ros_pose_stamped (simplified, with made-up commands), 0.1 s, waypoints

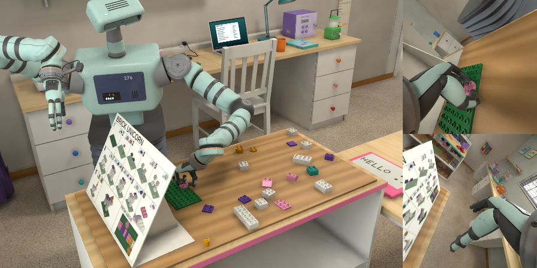R 516 -152 332, 3 0 -100, 100 0 3, 81, tips 13 -10 103, 18 89 104, 3 89 105. L 462 198 16, -2 -3 -100, 41 91 -4, 9, tips 14 -23 90, 15 -52 90, 5 -38 54. Base. Camera 1622 111 797, -89 12 -45, 15 99 -4
right_pose: {position: {x: 0.5159, y: -0.1524, z: 0.3319}, orientation: {x: 0.708, y: 0.706, z: 0.010, w: 0.010}}
right_gripper: {position: 0.0806}
right_thumb: {thumb_x: 0.0126, thumb_y: -0.0103, thumb_z: 0.1033}
right_index: {index_x: 0.0178, index_y: 0.0890, index_z: 0.1043}
right_middle: {middle_x: 0.0034, middle_y: 0.0895, middle_z: 0.1053}
left_pose: {position: {x: 0.4623, y: 0.1976, z: 0.0162}, orientation: {x: -0.211, y: -0.977, z: 0.017, w: 0.006}}
left_gripper: {position: 0.0088}
left_thumb: {thumb_x: 0.0144, thumb_y: -0.0234, thumb_z: 0.0897}
left_index: {index_x: 0.0151, index_y: -0.0517, index_z: 0.0898}
left_middle: {middle_x: 0.0053, middle_y: -0.0378, middle_z: 0.0541}
base: {forward: 0.0000, left: 0.0000, turn_left: 0.000}

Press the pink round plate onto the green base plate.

right_pose: {position: {x: 0.5161, y: -0.1523, z: 0.3319}, orientation: {x: 0.708, y: 0.706, z: 0.010, w: 0.010}}
right_thumb: {thumb_x: 0.0126, thumb_y: -0.0102, thumb_z: 0.1033}
left_pose: {position: {x: 0.4621, y: 0.1975, z: 0.0144}, orientation: {x: -0.211, y: -0.977, z: 0.017, w: 0.006}}
left_gripper: {position: 0.0044}
left_thumb: {thumb_x: 0.0143, thumb_y: -0.0270, thumb_z: 0.0891}
left_index: {index_x: 0.0152, index_y: -0.0488, index_z: 0.0899}
left_middle: {middle_x: 0.0053, middle_y: -0.0368, middle_z: 0.0551}
base: {forward: 0.0009, left: -0.0003, turn_left: 0.000}
